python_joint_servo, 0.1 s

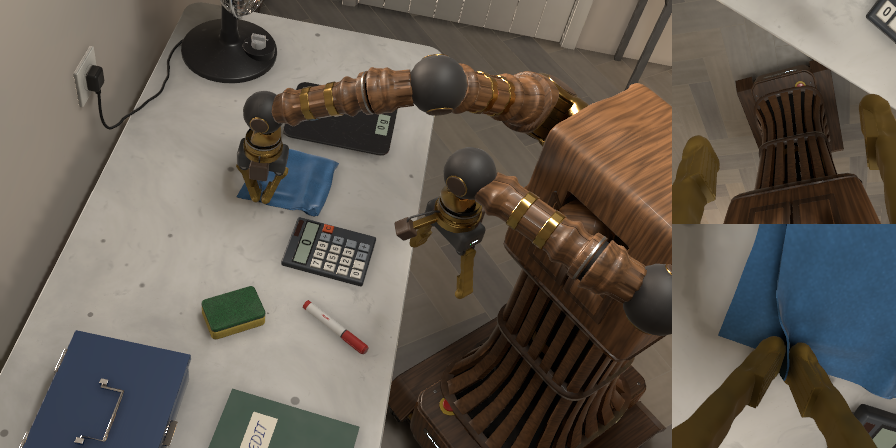R joints 124 0 -41 76 39 -62 86, 518 -442 762, 0 0 -100, -74 67 0, 2. L joints 120 1 86 74 119 95 -106, 426 -62 919, 0 0 -100, 0 -100 0, 100. Torso joints 165. Camera 1096 444 1965, -42 -48 -77, -82 56 10
right.servo_j([2.171, -0.003, -0.719, 1.326, 0.677, -1.079, 1.493])
right.gripper.move(0.002)
left.servo_j([2.099, 0.015, 1.506, 1.299, 2.078, 1.657, -1.853])
left.gripper.move(0.100)
torso.move(0.165)

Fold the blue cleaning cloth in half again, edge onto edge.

right.servo_j([2.172, 0.008, -0.729, 1.288, 0.665, -1.112, 1.504])
right.gripper.move(0.005)
left.servo_j([2.099, 0.014, 1.506, 1.298, 2.078, 1.658, -1.853])
